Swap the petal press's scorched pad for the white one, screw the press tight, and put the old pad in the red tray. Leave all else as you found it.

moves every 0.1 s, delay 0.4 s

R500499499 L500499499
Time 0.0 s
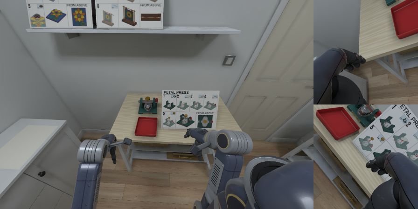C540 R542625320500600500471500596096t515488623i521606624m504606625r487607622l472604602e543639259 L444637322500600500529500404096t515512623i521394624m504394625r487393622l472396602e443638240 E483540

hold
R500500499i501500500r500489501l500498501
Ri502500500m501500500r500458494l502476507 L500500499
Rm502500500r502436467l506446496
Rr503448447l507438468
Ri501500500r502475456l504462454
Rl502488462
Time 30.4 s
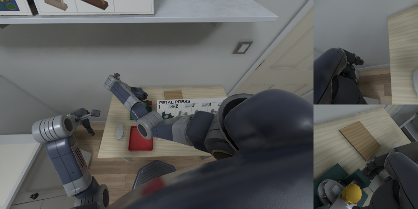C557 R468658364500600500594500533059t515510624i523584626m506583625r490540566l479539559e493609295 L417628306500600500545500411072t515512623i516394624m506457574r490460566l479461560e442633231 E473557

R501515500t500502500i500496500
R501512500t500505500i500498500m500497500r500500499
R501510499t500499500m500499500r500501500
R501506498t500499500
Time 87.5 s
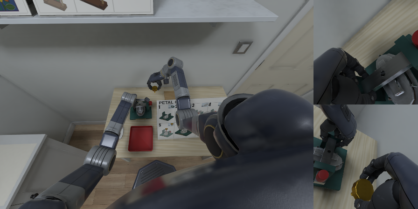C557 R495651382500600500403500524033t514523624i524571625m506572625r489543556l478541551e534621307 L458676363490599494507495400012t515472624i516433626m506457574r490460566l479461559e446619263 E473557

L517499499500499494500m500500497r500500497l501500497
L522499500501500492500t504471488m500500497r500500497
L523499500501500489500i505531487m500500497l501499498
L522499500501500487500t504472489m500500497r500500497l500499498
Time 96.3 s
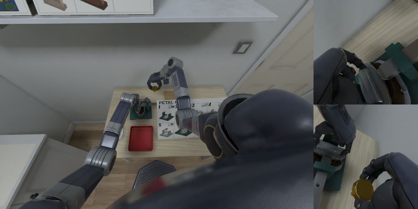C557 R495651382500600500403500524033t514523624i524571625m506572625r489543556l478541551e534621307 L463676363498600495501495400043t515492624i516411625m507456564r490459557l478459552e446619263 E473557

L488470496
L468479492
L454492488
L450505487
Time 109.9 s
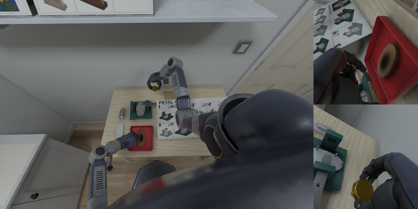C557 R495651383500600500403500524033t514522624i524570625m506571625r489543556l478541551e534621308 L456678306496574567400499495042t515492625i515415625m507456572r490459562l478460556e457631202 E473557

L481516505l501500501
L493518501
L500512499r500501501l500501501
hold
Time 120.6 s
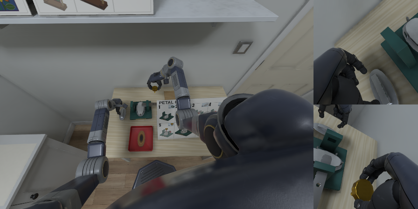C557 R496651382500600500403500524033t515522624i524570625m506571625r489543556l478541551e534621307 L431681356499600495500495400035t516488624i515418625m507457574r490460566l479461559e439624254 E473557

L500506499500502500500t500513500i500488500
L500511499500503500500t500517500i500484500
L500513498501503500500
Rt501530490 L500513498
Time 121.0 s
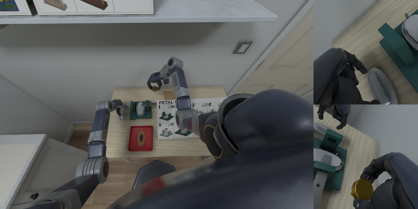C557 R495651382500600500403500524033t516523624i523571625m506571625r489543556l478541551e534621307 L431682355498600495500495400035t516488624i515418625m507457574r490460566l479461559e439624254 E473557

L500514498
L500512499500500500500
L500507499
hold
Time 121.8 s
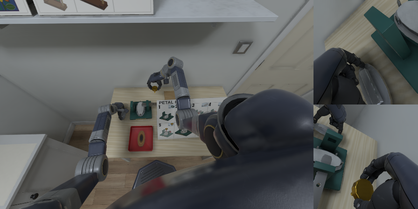C557 R495651382500600500403500524033t515523624i523571625m506571625r489543556l478541551e534621307 L431692356498600496496496400061t515505624i515402625m507457574r490460566l479461559e439623256 E473557

L500499499500501500500t500487500
Lt499488500i500511500
L500499499500499500500t499499500i500501500
Lt500487500i501512500m500500499r500500499l500499499
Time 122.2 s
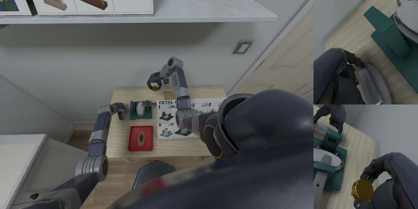C557 R495651382500600500403500524033t515523624i523571625m506571625r489543556l478541551e534621307 L431692355498600496496496400060t516504624i515403626m507457574r490460566l479461559e439623256 E473557

L500497498500501500500t502475498i502524498m500500497r500500497l501500497
L500487498500501500500t503466496i503532496
L500474499i502532496m500500497r500500497l501499497
L503465500t502466495i502534495m500500497r500500497l501499497
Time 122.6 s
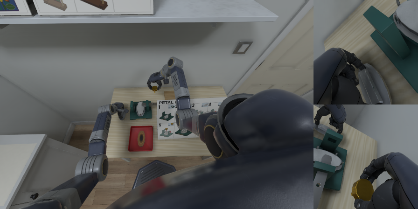C557 R495651382500600500403500524033t514523624i523571625m506571625r489543556l478541551e534621307 L431692356498600496496495400046t515495624i515411625m507457574r490460566l479461559e439623256 E473557

L507460501500499500500t502466494m500500497
L513456503m500500497r500500497l500500498
L517454504
L523456506500499500500m500500497r500499497l500500498
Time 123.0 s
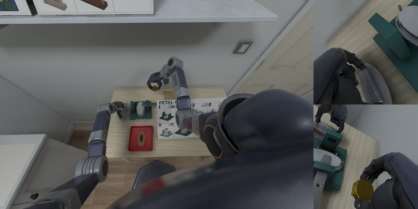C557 R496651382500600500403500524033t514523624i523571625m506571625r489543556l478541551e534621307 L431686355498600496496495400044t515493625i516412625m507457571r490460563l479461557e439624255 E473557

L528461507500498500500
L537473507500498500500m500500497l500499498
L544485508500498500500m500499498r499499498
L544496507
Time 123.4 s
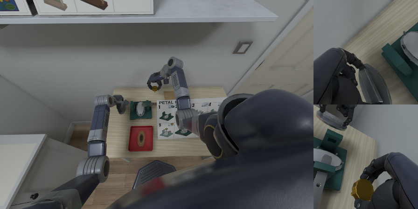C557 R496651382500600500403500524033t514523624i523571625m506571625r489543556l478541551e534621307 L436668357498600496497496400043t515493625i515412625m507457567r490460559l479460554e440623256 E473557

L537502507
L522511504m500499499r500498499l500499499
L508516500
L500512498
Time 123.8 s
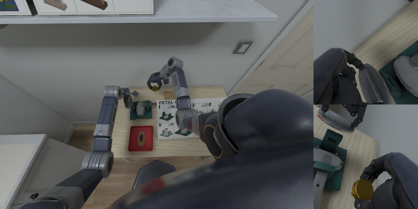C557 R496651382500600500403500524033t514523624i523571625m506571625r489543556l478541551e534621307 L452657361498600496500496400044t515493625i515412625m507456564r490459557l479459552e444621261 E473557

Rt501530490i499485496
hold
hold
L500502498502500500500
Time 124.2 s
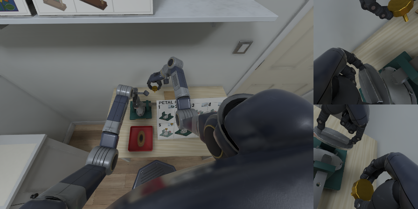C557 R495651382500600500403500524033t514523624i523571625m506571625r489543556l478541551e534621307 L462661363498600495500495400044t516493625i515412625m507455563r490457556l478458551e448619263 E473557

L500506498503500501500
L499514497
L499520498501501500500
L499524498
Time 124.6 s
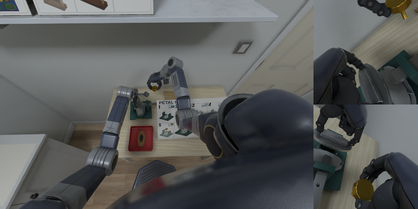C557 R495651382500600500403500524033t513523624i524571625m506572625r489543556l478541551e534621307 L462662363498600496500496400044t516493625i515412625m507455563r490457556l478458550e448619263 E473557

L500523498501500500500
L501516498
Rt504529490m500484494 L502508499
L505503499
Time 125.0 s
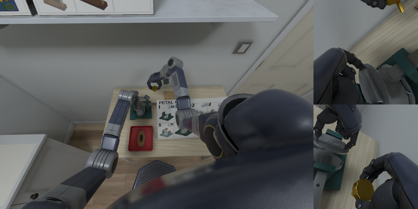C557 R495651382500600500403500524033t512523624i524571625m506572625r489543556l478541551e534621307 L462668363497600498500498400044t516493625i515412625m507455563r490457556l478458550e448621261 E473557

L508500499
L508499499
L507500499
Rt505530491 L505501499
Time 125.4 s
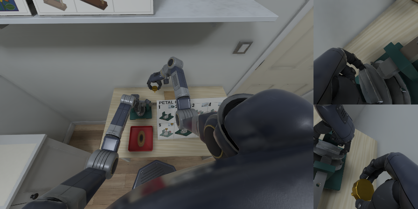C557 R495651382500600500403500524033t512523624i524571625m507572625r489543556l478541551e534621307 L463676363497600499500499400044t516493625i515412625m507455563r490457556l478458550e448621260 E473557

L501502499
L499504498
L499505498
L500504498
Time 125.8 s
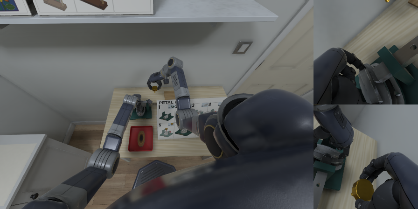C557 R495651382500600500403500524033t513523624i524571625m507572625r489543556l478541551e534621307 L466677363497600499500499400044t516493625i515412625m507455563r490457556l478458550e449620261 E473557

L500503498
L499502498
hold
Lt501467495
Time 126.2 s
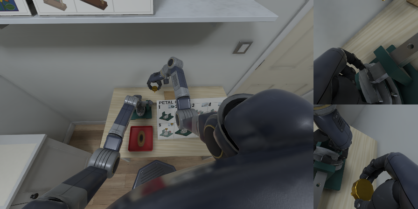C557 R495651382500600500403500524033t514523624i524571625m507572625r489543556l478541551e534621307 L467679363497600499500499400044t516492625i515412625m507455563r490457556l478458550e449620261 E473557

hold
L499499499
hold
hold
L500499498
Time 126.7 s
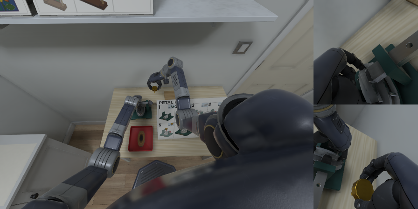C557 R495651382500600500403500524033t514523624i524571625m507572625r489543556l478541551e534621307 L467680363497600499500499400044t516492625i515412625m507455563r490457556l478458550e449620262 E473557

Lt501472496i503530496
Rt505530490m499485495 L499500498t500488500i501513500
L499501498t500501500i500499500
Lt500502500i499498500
L500500498500500500500t500503500i499497500
L502494499499499499500t500504500i500497500
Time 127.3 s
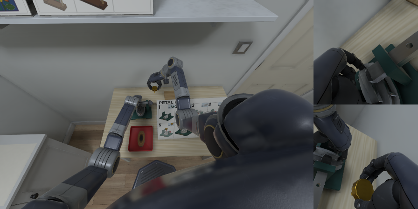C557 R495651382500600500403500524033t514523624i524571625m507572625r489543556l478541551e534621307 L467680363497600499500498400044t515492625i515412625m507455563r490457556l478458550e450620262 E473557

L504487501498498497500t500506500i500496500m500501504r500502504l500501503
L508486501498496492500t500504500i501498500m500501506
L512490500499494488500i501500500r500502507l501502506
Rt502530490i498484496 L509494500499495490500m500500506r500500504l500501503
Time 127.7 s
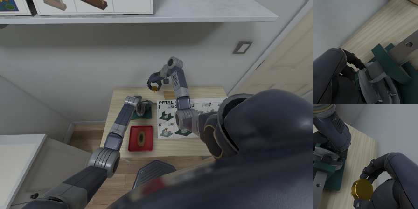C557 R495651382500600500403500524033t516523624i524571625m506571625r489543556l478541551e534621307 L467680363497600498500498400048t516495625i514408625m507455563r490457556l478458550e449620261 E473557

Li500501500m500500505r500500504
Lm500500505r500500502l500500502
Lr500500502
Lt500498500i500503500r500501503l501501503
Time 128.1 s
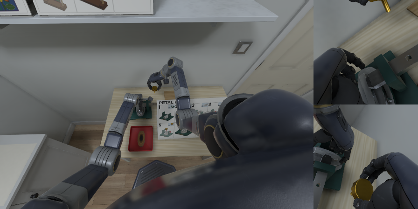C557 R495651382500600500403500524033t516523624i524571625m506571625r489543556l478541551e534621307 L471676364508600496505495400054t516500625i515406625m507456568r490459560l478460554e450619263 E473557

L501499498501500499500t500490500i500511500r500501502
L502499498501500498500t500489500i500512500
L502500498500499498500t500489500i500512500
L502499499500499497500t500490500i500512500
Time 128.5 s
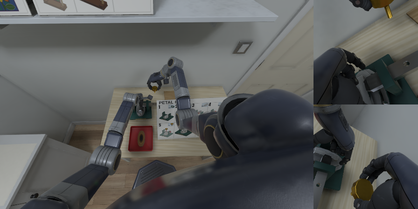C557 R495651382500600500403500524033t515523624i524571625m506571625r489543556l478541551e534621307 L472675364512599495507494400054t516500625i515407625m507456574r490459564l478460557e451619263 E473557

L503499499500500497500t500490500i500512500
L503499499500500497500t500491500i500512500
L503499498501500497500t499491500i500512500
L503499498501500497500t500490500i500505500
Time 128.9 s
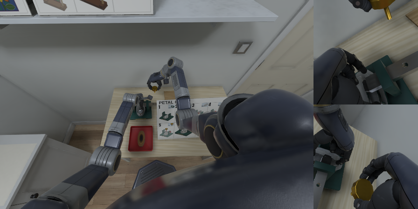C557 R495651382500600500403500524033t515523624i524571625m506571625r489543556l478541551e534621307 L472676364514599496507495400037t516489625i515419625m507456574r490460566l479461559e451619263 E473557

L503499498t500489500i500501500
L503500498500500498500t500497499i501507498m499500499
L503500498500500497500t501490496i503518494m500500497r500500497l500499498
Rt501530490 L503499498500500497500t503479491i505528489l501500497
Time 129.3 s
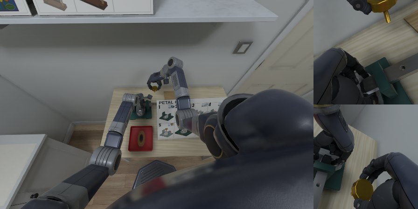C557 R495651382500600500403500524033t515523624i524571625m506571625r489543556l478541551e534621307 L474675364519598496507495400019t515478625i515433626m507456574r490460566l479461559e451619263 E473557

L502499498500500498500t503475490i505530487m500500497r500500497l501499497
Lt503474490i503531487m500500497r500500497l501499498
L499499497500501503500t504474490m500500497r500500497l500500498
L493500496500501507500m500500497r500500497l500500498
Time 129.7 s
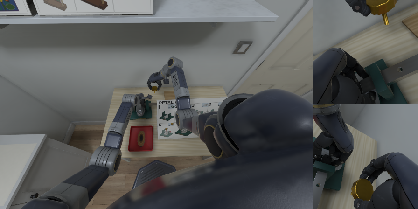C557 R495651382500600500403500524033t515523624i524571625m506571625r489543556l478541551e534621307 L475676364522597497507495400012t515472624i515435625m506456573r490460565l479461559e451619263 E473557

L485500496499500511500m500500497r500500497l500500498
L477500496498500514500
L474500496498500514500t502474490i503528488m500500497r500499497l500499498
L473500496499500513500t500475491i503527489m500500497
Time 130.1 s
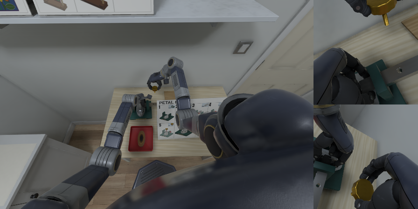C557 R496651382500600500403500524033t514523624i524571625m506572625r489543556l478541551e534621307 L476676364522597497507495400010t514471623i518436625m506456569r490460561l479460555e451619262 E473557

Rt504530490 L477501496499501510500t500476491i503525489l500499498
L479501497499500507500t500477492i504524490m500499498r499499499l500499499
L485500498500500505500t500478492
L488499497500500505500t499477492i501524490r500499499
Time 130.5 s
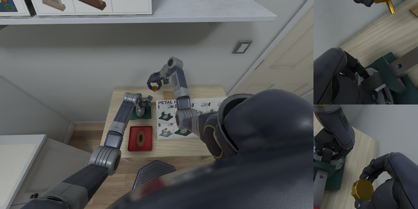C557 R495651382500600500403500524033t514523624i524571625m506572625r489543556l478541551e533621307 L468675364505600495507495400011t518472624i517438625m507456566r490460558l479460553e449619263 E473557

Lt502476492i504523491r500498499
L496499498
hold
hold
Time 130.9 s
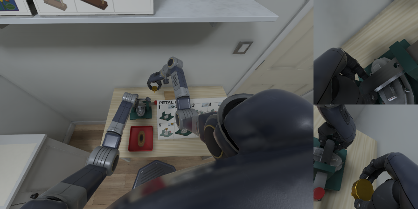C557 R495651382500600500403500524033t514523624i524571625m506572625r489543556l478541551e534621307 L460676363494600495507495400011t517473624i515438625m507455563r490459557l478458551e449619263 E473557

L498499498499500500500t501479493i504521492
Lt500491498i501509498
L498499498500500500500t500501500i500499500
L500499498t500502500i500498500
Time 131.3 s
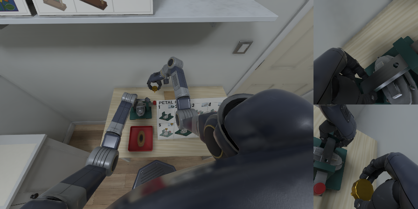C557 R495651382500600500403500524033t514523624i524571625m506572625r489543556l478541551e534621307 L458676363491599495507495400011t517472624i515438625m507455563r490457556l478458551e448619262 E473557

L509499498500499497500t500503500i500497500
L519498499501499494500t500504500i500497500
L522498500501500493500t500505500i500493499m500502503r500502503l501502502
L519498500501500494500t499504500m500502507r500503504l501503503
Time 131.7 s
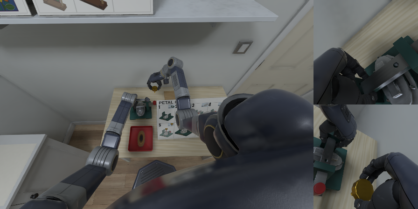C557 R495651382500600500403500524033t514523624i524571625m506571625r489543556l478541551e534621307 L458676363491599494507495400014t517474624i515436626m507455563r490457556l478458551e448619263 E473557

L511498500500500496500i500496500m500501508r500502507l500502505
Lm500500506r500500504
L500499499m500500505r500500503l500500503
Lr500500502
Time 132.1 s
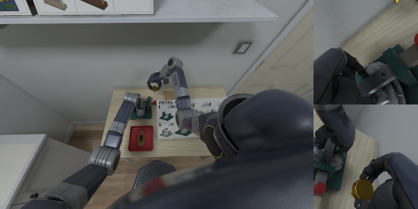C557 R495651382500600500403500524033t514523624i524571625m506571625r489543556l478541551e534621307 L466676363499600495507495400020t517478624i515430625m507456564r490458557l479459552e450619263 E473557

L500499498t499496500i500504500r500501504l501500503
Lt499489500i500511500
Lr500500502
Lt500498500i500503499
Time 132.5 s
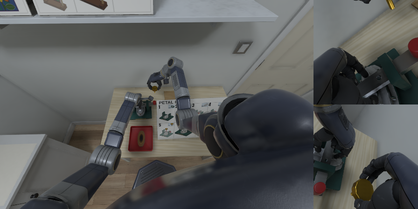C557 R495651382500600500403500524033t514523624i524571625m506571625r489543556l478541551e534621307 L468676364502600494507494400023t516480624i515427625m507457573r490459563l478461557e451618264 E473557

Lt501492497i502511496m500500499r500499498l500500499
Lt502481493i503520492m500500497r500500497l500500497
Lt502475491i504525490l501500497
L498498499t502476492m500500497r500500497
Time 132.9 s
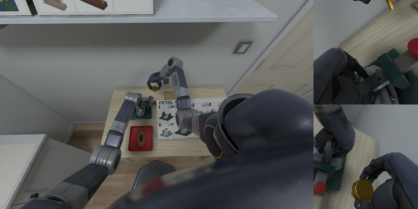C557 R495651382500600500403500524033t514523624i524571625m506571625r489543556l478541551e534621307 L468675364502600495507495400012t515472624i515434626m507457574r490460566l479461559e450618263 E473557

L497498499t502476492i504525491m500500497r500500497l501499498
L495498499500500501500m500500497l500500498
L494498499500500502500m500500497r500500497l500500498
L493499498t503475491m500500497l500500498
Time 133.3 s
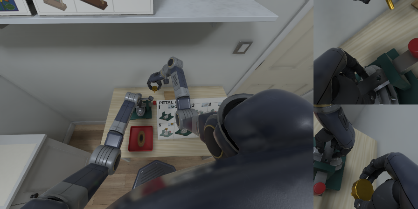C557 R495651382500600500403500524033t514523624i524571625m506572625r489543556l478541551e534621307 L468676364501600495507494400010t515471623i515436624m507457571r490460563l479461557e451619263 E473557

L494499498500500501500
L497499498500500501500m500500497r500499497l500499498
hold
hold
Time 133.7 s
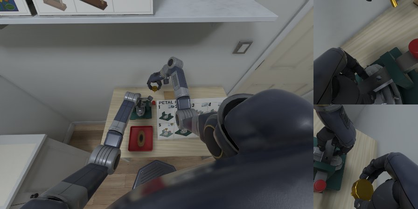C557 R495651382500600500403500524033t514523624i524571625m506571625r489543556l478541551e534621307 L466675364500600494507494400010t515471624i515436625m507457567r490460560l479461554e450618264 E473557

L491499498500500503500m500499498r499499499l500499499
L483499497500500506500
L482500497500500505500
L487500498500500504500m500499500r500499499l500499499
